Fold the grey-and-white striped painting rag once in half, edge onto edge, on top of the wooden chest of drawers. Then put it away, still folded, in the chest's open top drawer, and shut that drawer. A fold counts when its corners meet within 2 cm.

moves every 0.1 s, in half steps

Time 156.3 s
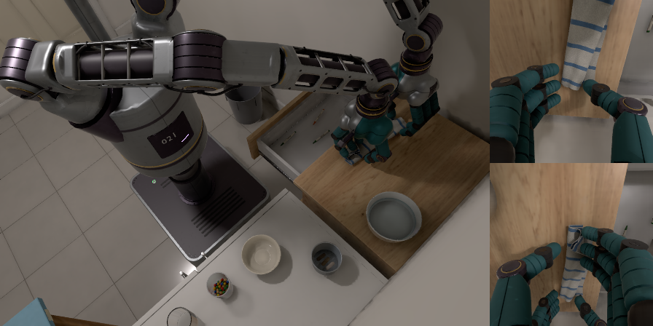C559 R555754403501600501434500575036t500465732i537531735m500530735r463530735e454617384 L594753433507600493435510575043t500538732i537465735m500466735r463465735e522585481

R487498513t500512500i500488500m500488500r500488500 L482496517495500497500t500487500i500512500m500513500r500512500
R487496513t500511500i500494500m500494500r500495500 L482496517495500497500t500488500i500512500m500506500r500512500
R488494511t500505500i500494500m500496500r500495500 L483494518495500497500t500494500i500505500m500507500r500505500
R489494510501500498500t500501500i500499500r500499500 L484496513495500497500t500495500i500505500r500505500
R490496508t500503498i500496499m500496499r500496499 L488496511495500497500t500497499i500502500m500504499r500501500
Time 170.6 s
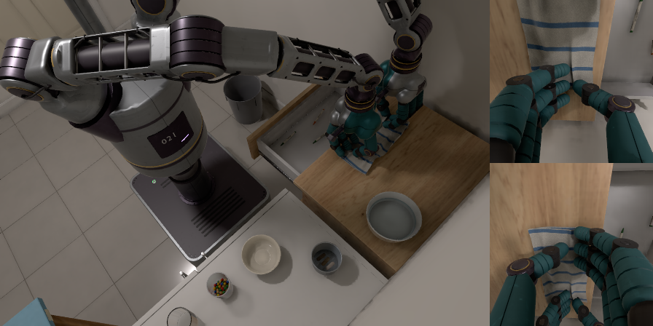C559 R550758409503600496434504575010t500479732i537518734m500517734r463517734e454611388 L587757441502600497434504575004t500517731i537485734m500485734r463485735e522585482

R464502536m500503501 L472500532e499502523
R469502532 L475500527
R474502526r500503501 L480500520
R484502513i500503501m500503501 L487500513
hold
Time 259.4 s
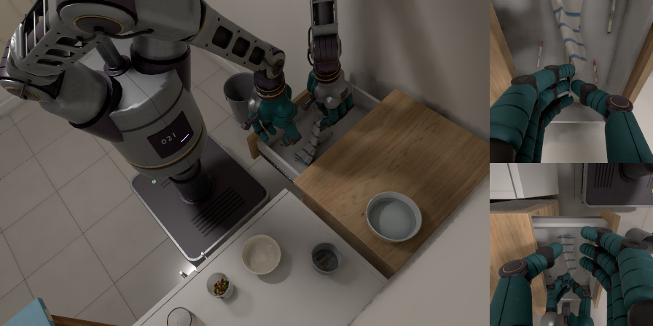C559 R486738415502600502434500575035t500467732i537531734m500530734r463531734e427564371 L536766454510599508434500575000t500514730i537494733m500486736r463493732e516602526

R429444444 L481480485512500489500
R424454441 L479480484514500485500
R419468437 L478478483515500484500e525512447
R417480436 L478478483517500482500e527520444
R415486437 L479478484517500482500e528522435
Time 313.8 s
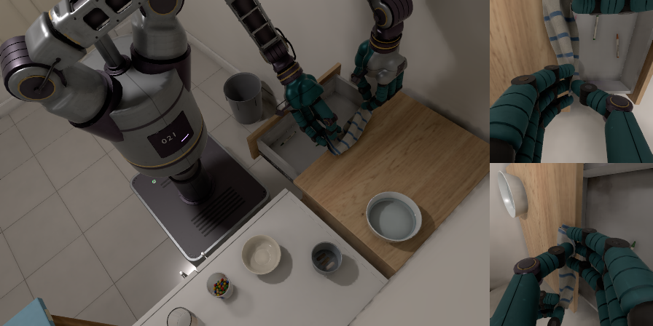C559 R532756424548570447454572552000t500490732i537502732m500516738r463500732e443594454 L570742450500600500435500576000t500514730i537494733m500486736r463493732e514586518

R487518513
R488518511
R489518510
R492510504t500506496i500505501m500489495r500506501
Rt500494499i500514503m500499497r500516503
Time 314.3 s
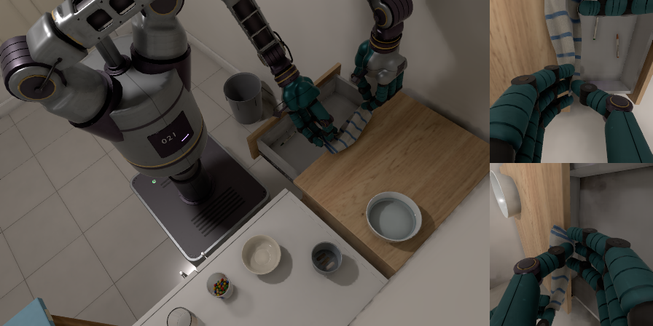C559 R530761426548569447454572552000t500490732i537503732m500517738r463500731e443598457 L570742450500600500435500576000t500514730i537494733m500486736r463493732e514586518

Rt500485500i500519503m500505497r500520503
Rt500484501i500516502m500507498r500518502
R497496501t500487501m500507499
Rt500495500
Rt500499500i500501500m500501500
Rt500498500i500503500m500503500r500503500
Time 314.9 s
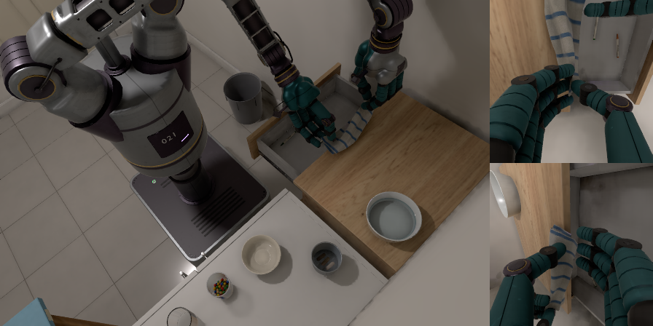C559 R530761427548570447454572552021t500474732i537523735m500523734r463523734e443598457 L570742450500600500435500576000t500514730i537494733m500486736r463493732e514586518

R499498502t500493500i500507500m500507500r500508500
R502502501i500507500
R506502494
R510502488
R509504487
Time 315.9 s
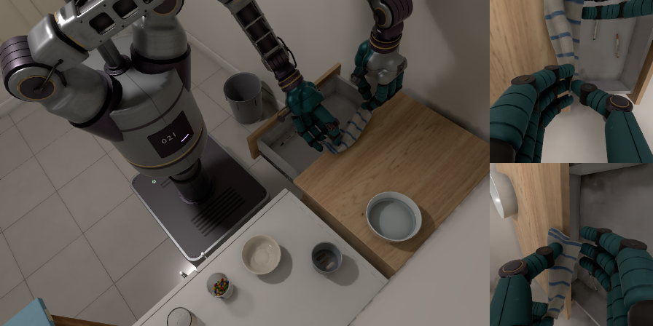C559 R532765424548569447454572552035t500466732i537530735m500530734r463530734e445603456 L570742450500600500435500576000t500514730i537494733m500486736r463493732e514586518

hold
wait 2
R498498499t500503500i500497500m500498500r500498500
R498496499t500508500i500492500m500493500r500493500
R499494497t500512500i500488500m500489500r500488500
R501492496t500501500i500495500m500496500r500495500
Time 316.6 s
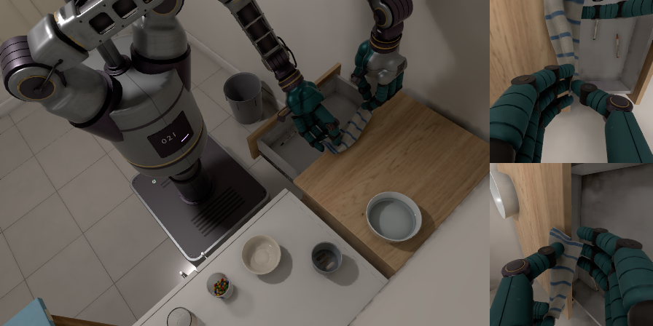C559 R533764424549569446454572552023t500471733i537521735m500522734r463523735e445602456 L570742450500600500435500576000t500514730i537494733m500486736r463493732e514586518

R502492494i500494500m500495500r500495500
R502490494i500495500m500496500r500495500
R503488495
R501488498i500494500m500495500r500495500
R498490499i500494500m500495500r500495500
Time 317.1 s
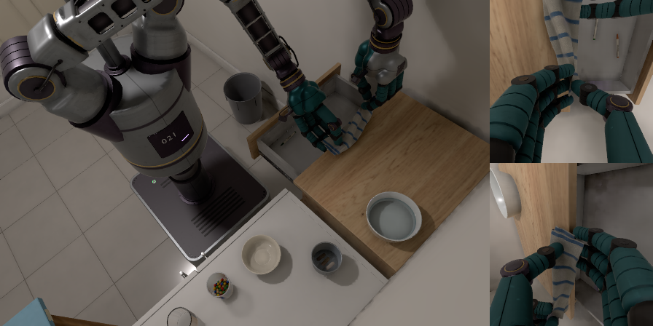C559 R534762422548570447454572552020t500469732i537515735m500517734r463516735e445601454 L570742450500600500435500576000t500514730i537494733m500486736r463493732e514586519

R498490499i500494500r500495500
Ri500494500m500495500r500495500
Ri500494500m500495500r500495500
Ri500495500m500495500r500495500
Ri500500499m500495500r500495500
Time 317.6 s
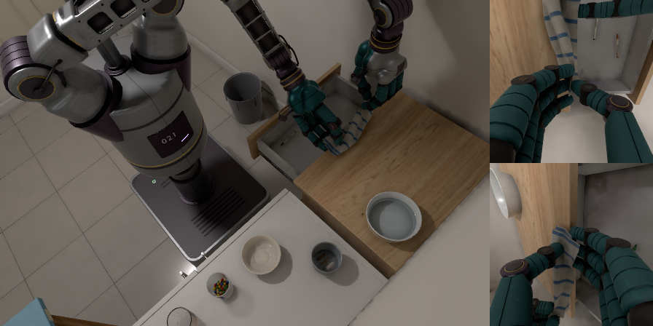C559 R534762423548570447454572552012t500469732i537508736m500510735r463509735e445600454 L570742450500600500435500576000t500514730i537494733m500486736r463493732e514586519

Rm500495500r500495500
Rt500503499i500496498m500499499r500499499
Rt500506499i500495499m500499499r500499499
hold
Rt500504499i500496499
Rt500502499i500495499m500499500r500498500
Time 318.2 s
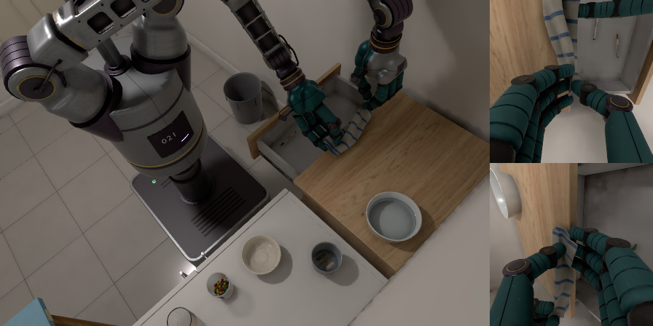C559 R534762423548570447454572553004t500474731i537507735m500507734r463506734e445600454 L570742450500600500435500576000t500514730i537494733m500486736r463493732e514586518

hold
R499490497t500501500
R497480498t500501500m500499500
R497470498
R499468497t500501500m500499500r500498499
R499468497t500501500
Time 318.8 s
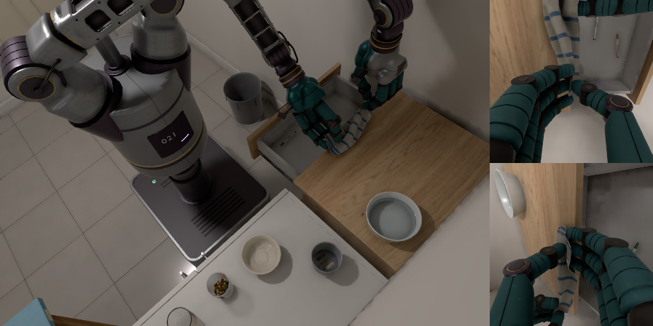C559 R534758422548570447454572552002t500476731i537504734m500506734r463505734e444596453 L570742450500600500435500576000t500514730i537494733m500486736r463493732e514586518

R499470497t500502499m500499499
R502470497t500503499m500498499
R502468497i500499499r500498499
R499476497t500504499i500498499
Rm500497499
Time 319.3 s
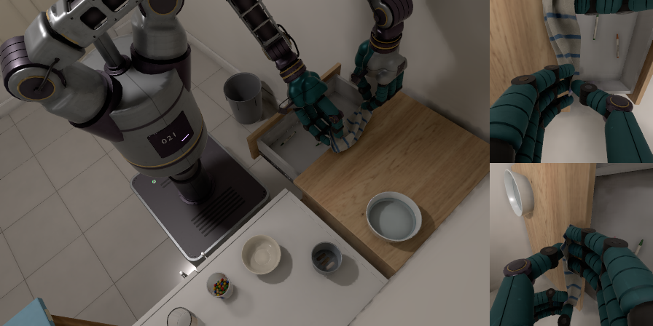C559 R535751422549570447454572552001t500477730i537502733m500506734r463503733e442590451 L570742450500600500435500576000t500514730i537494733m500486736r463493732e514586519

Rt500505498
R497496501m500496499r500498500
Rt500506498i500499499
Ri500498499m500495498r500498499
Rt500507498r500498499
Rt500507497m500494497r500498499
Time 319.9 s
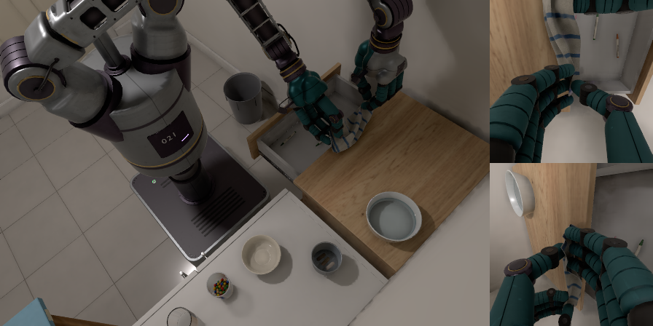C559 R535750422548570447454572552000t500479730i537499732m500507734r463499732e442590451 L570742450500600500435500576000t500514730i537494733m500486736r463493732e514586519

Rt500508497
Ri500499500m500493498r500498500
hold
hold
Rm500492497
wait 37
R498484499498500499500 L497488501
R498470499 L497478501
R498460499497500498500 L498468499
R497456498 L498464499
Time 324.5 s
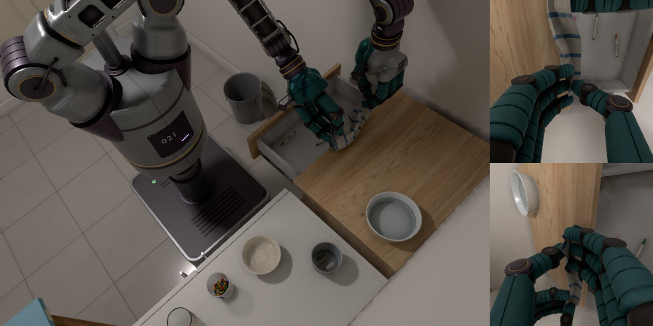C559 R535746421549569446454573551000t500479730i537498732m500507735r463498732e441587452 L570740450500600500435500576000t500514730i537494733m500486736r463493732e513584519

R499450497498502496500 L501462498e495498508
R501446496496502495500 L503462495e497508515
R507448490493500496500 L510464488e504516508
R514456483493500496500 L523468477e514524497
R520470473493502496500 L529476467e522534488
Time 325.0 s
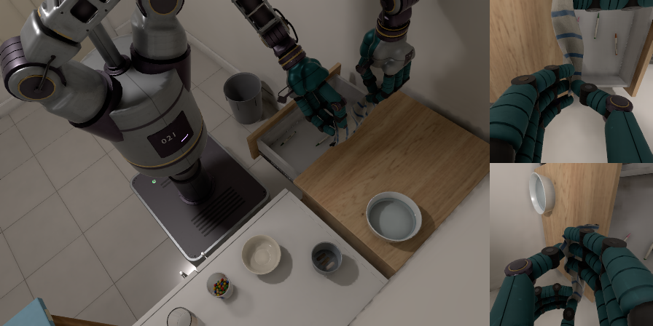C559 R536733420551565444457576549000t500479730i537498732m500507735r463498732e437579451 L572731448501600500435501576000t500514730i537494733m500486736r463493732e512584520

R526480467493502496500 L534484460e528542483
R528490465 L534492460e529544478
R530492465 L534494460e528544475
R530494462499498497500 L532496459e526544474
R530494462 L531496460e526544474
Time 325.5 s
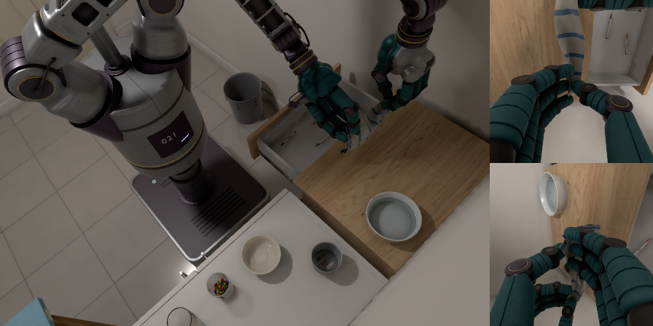C559 R546730409552562441459578547000t500479730i537498732m500507735r463498732e440582447 L583728437499600500435499576000t500514730i537494733m500486736r463493732e518594514

R526496464 L527496463e524546478
R525496469 L526496467e520544480
R519496474 L521496471e518542483
R515494481 L517496478e514534485
R508494488 L508496488e508524496
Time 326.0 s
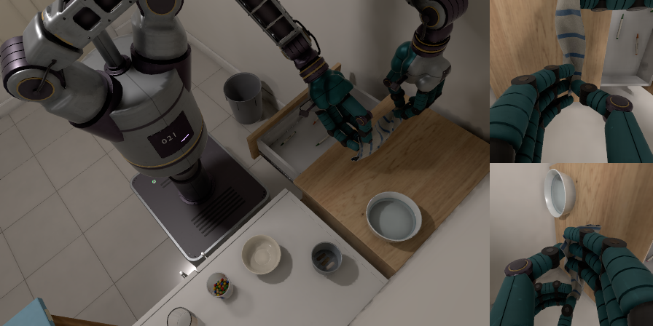C559 R552730402552562442459579546000t500479730i537498732m500507735r463498732e443584442 L590728428499600500435499576000t500514730i537494733m500486736r463493732e523603509

Le503512499
hold
R496494502
hold
hold
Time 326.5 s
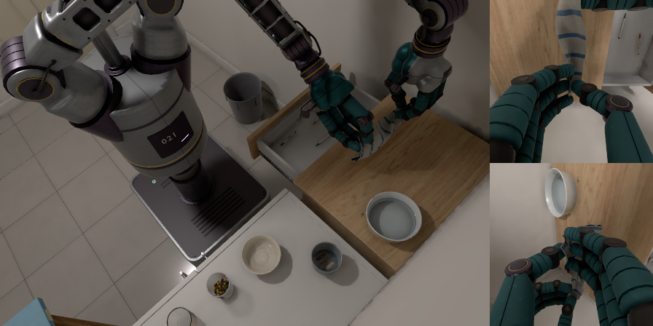C559 R553730401553562442459579546000t500479730i537498732m500507735r463498732e443584442 L590728427500600500435500576000t500514730i537494733m500486736r463493732e523604509

L498496499
hold
L498496499
hold
hold
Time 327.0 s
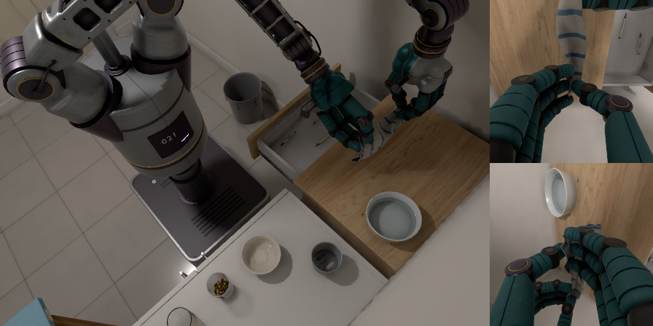C559 R553730401553562442459579546000t500479730i537498732m500507735r463498732e443584442 L591728427500600500435500576000t500514730i537494733m500486736r463493732e524604509

hold
hold
L497494501
hold
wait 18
R499504497495500497500 L499510497
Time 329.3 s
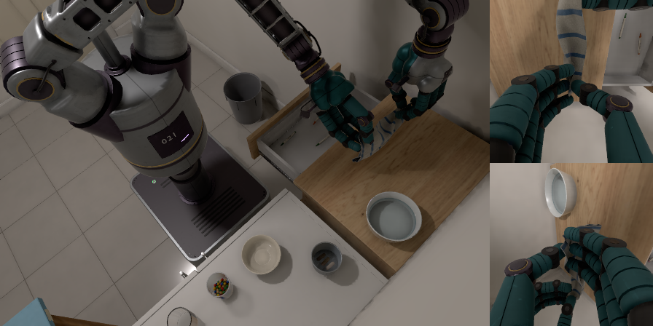C559 R553730401553562442459579546000t500479730i537498732m500507735r463498732e443584442 L591728427500600500435500576000t500514730i537494733m500486736r463493732e524604509

R501512496489500491500 L502526494
R501520496485500486500 L503540492
R500522500485500486500 L503540495
R494524506486500488500 L496538502
R486528515488500490500 L487534508
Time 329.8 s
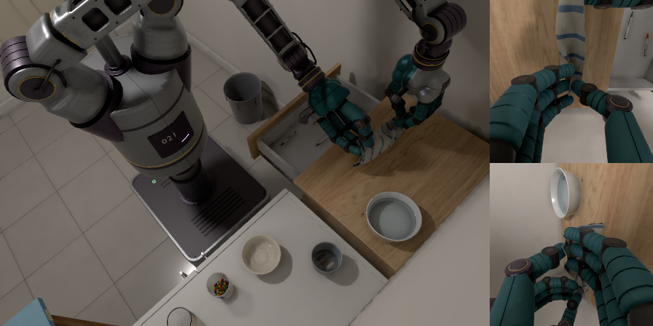C559 R554736400558550435467587538000t500479730i537498732m500507735r463498732e444596452 L592739426499600500435499576000t500514730i537494733m500486736r463493732e526611507

R477526523 L478524519
R472524527500500500500 L475514527
R471520529506498506500 L473506530
R470520528509498508500 L471502529
R472518527512500510500 L473500530e490502529
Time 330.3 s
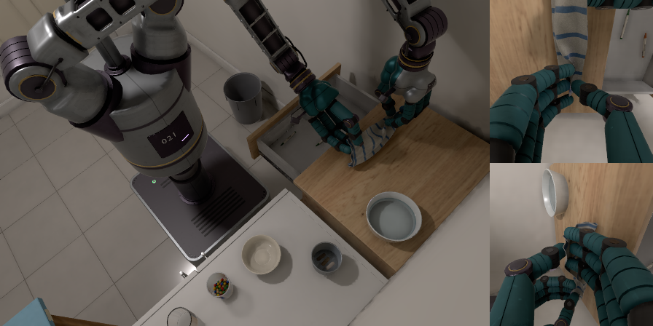C559 R548743406558549435467587537000t500479730i537498732m500507735r463498732e443600457 L587744432501600500435501576000t500514730i537494733m500486736r463493732e524609513

R474518526514502512500 L475498527e492506526
R477518523514500512500 L479498522
R481516518512500510500 L482496517
R488506511507500507500 L488496511
hold
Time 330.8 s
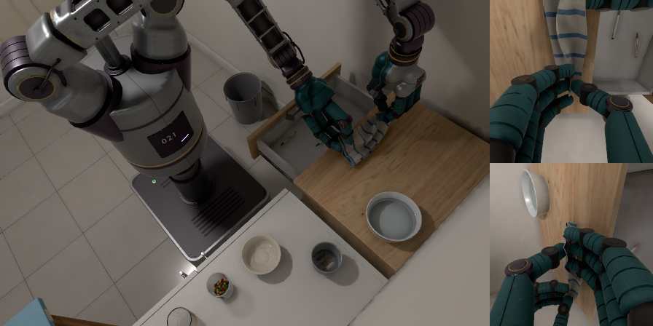C559 R542748413553561441459579546000t500479730i537498732m500507735r463498732e444596453 L581745438501600500435501576000t500514730i537494733m500486736r463493732e521608519

hold
hold
hold
hold
hold
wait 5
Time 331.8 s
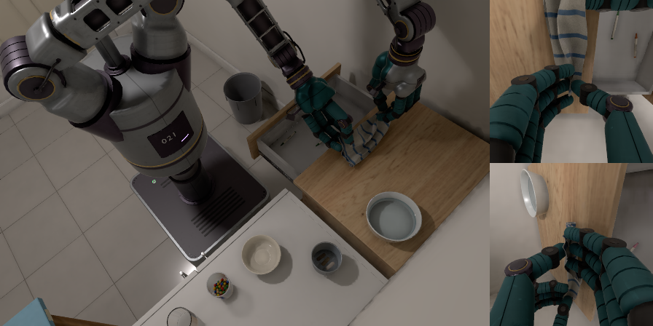C559 R542749413553562442459579546000t500479730i537498732m500507735r463498732e444595452 L581745438500600500435500576000t500514730i537494733m500486736r463493732e521608519

hold
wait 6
R491500506503500502500 L491486506
R484502513507500504500 L483478511
R479506522507500504500 L476476518
R475512527506500506500 L473482523
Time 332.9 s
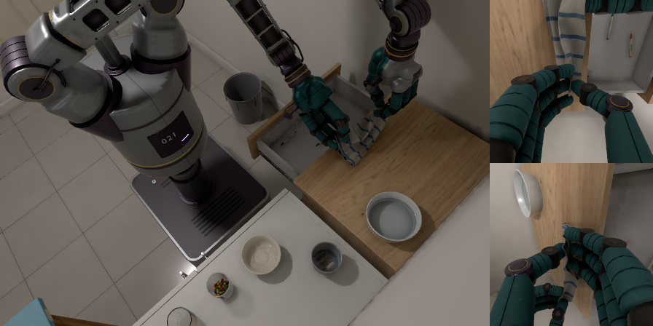C559 R539751417551566444457575550000t500479730i537498732m500507735r463498732e444594451 L578741441501600500435500576000t500514730i537494733m500486736r463493732e519604521

R474518528506500506500 L474488526
R475520527507500504500 L475494524
R480524520 L477496521
R483526515502500501500 L479496517
R489526510 L484498513
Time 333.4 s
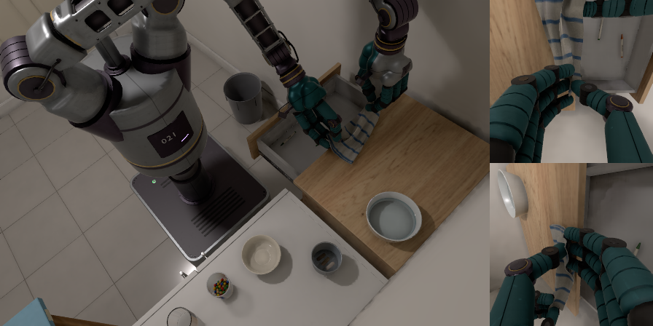C559 R534757422549569446455573552000t500479730i537498732m500507735r463498732e444596453 L573741446501600500435501576000t500514730i537494733m500486736r463493732e515600527

R492522504502500501500 L487500508
R494512501t500505499i500506501m500498498r500506501
Rt500499501i500516502m500508499r500517502
Rt500496502i500523503m500514500r500518502 L497496501
Rt500494502i500522502m500515500r500511500
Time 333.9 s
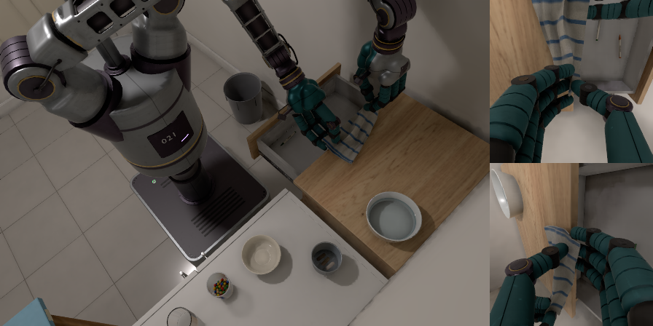C559 R533761423548570447454572552010t500478731i537515734m500516734r463513734e445599453 L571741448500600500435500576000t500514730i537494733m500486736r463493732e515599528

R498496499i500513501m500510500r500512501
Ri500504500m500504500
hold
R497498501t500497500i500502500m500503500r500505500
R491502506t500492500i500507500m500507500r500508500
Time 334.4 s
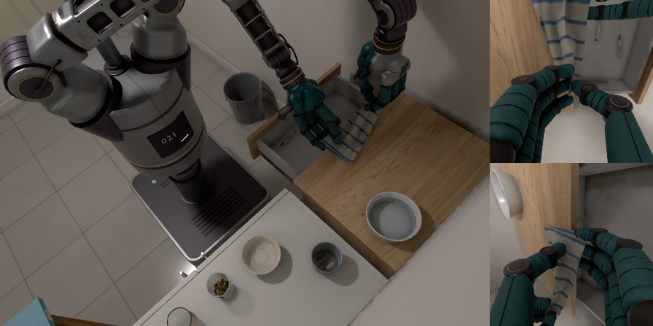C559 R533761423548570447454572552022t500474732i537524734m500524734r463523734e445599453 L571741447500600500435500576000t500514730i537494733m500486736r463493732e515600527

R487504513
R486500515
R486496510
R489496505i500501500r500501500
hold
